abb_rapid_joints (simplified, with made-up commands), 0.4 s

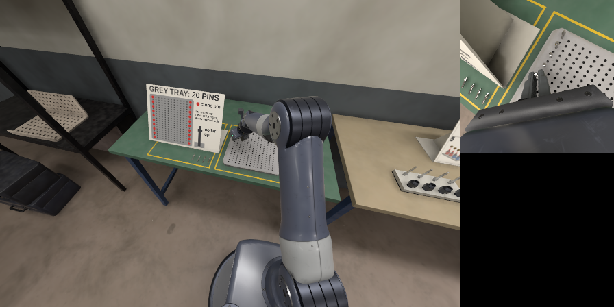R joints -24 50 72 24 30 -41, 623 299 63, 36 38 -85, 73 -68 0, 7. Torso joints 493. Base. Camera 16 173 665, 62 16 -77, 25 -97 0
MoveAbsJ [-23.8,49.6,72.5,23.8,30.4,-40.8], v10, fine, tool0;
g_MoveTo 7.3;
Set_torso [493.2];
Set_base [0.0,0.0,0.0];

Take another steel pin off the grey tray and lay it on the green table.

MoveAbsJ [-21.9,46.9,73.1,19.1,35.7,-33.3], v100, fine, tool0;
g_MoveTo 5.0;
Set_base [0.0,-0.2,0.0];
